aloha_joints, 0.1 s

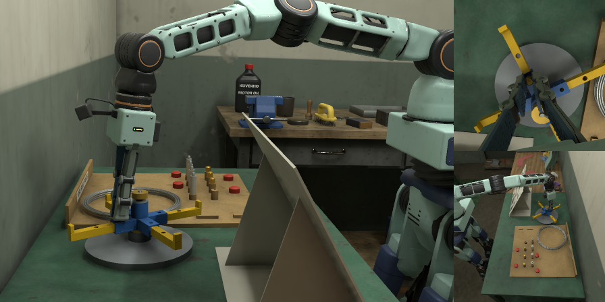R joints 1 77 51 45 -53 67 15, 718 202 939, 12 4 -99, 33 -94 0, 13. Torso joints 454. Base. Camera 640 1147 1249, -12 -97 -21, -99 11 4
[0.013, 1.340, 0.886, 0.779, -0.932, 1.177, 0.264, 0.09, 0.454, 0.000, 0.000, 0.000]

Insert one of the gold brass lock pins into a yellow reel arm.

[0.008, 1.351, 0.884, 0.768, -0.932, 1.176, 0.258, 0.05, 0.453, 0.000, 0.000, 0.000]
